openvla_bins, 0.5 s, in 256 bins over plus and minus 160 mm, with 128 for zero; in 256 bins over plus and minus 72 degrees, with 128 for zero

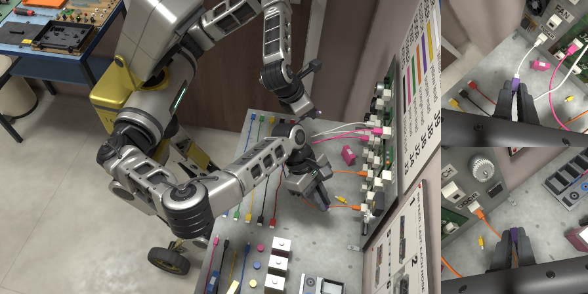R 253 139 890, 49 77 41, -67 63 -40, 10. L 254 -96 995, 59 34 73, 28 76 -58, 10. Base. Camera 939, -8 -58 -81

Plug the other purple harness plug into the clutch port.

163 105 114 125 104 94 0 134 159 75 132 157 167 1 128 128 128
